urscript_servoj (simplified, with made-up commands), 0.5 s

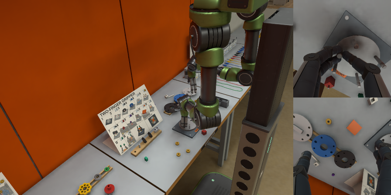R joints -1 -12 109 -30 -69 -130, 438 -266 992, 0 0 -100, -71 71 0, 126, tips 0 -75 146, 12 74 147, -12 74 147. L joints -40 -10 84 17 -40 150, 340 -15 854, -1 6 -100, 50 -86 -5, 0, tips 0 8 146, 12 -9 147, -12 -8 146. Torso joints 844. Base. Camera -292 983 1883, 57 -60 -56, -76 -64 -10
right: servoj([-0.0168, -0.2025, 1.8950, -0.5171, -1.2089, -2.2743])
right: rq_move(0)
right: set_thumb([0.000, -0.075, 0.146])
right: set_index([0.012, 0.074, 0.147])
right: set_middle([-0.012, 0.074, 0.147])
left: servoj([-0.6960, -0.1713, 1.4657, 0.2964, -0.6944, 2.6133])
left: rq_move(255)
left: set_thumb([0.000, 0.008, 0.146])
left: set_index([0.012, -0.009, 0.147])
left: set_middle([-0.012, -0.008, 0.146])
set_torso([0.844])
set_base([0.000, 0.000, 0.0000])

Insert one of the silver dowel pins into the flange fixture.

left: servoj([-0.6959, -0.1710, 1.4639, 0.2968, -0.6922, 2.6122])
left: rq_move(220)
left: set_thumb([0.000, 0.019, 0.145])
left: set_index([0.012, -0.018, 0.147])
left: set_middle([-0.012, -0.018, 0.147])
set_base([0.000, 0.000, 0.0001])
